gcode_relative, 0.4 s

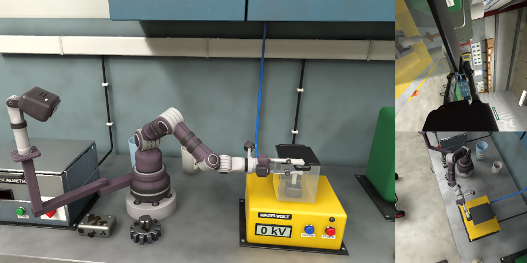R 403 213 1151, 68 73 0, -4 3 100, 14. Camera 804 -436 1534, -73 58 -37, 62 78 0

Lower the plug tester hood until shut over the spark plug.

G91 G1 X0.0 Y-0.2 Z-1.9 A0.5 B0.6 C0.0 S0.5
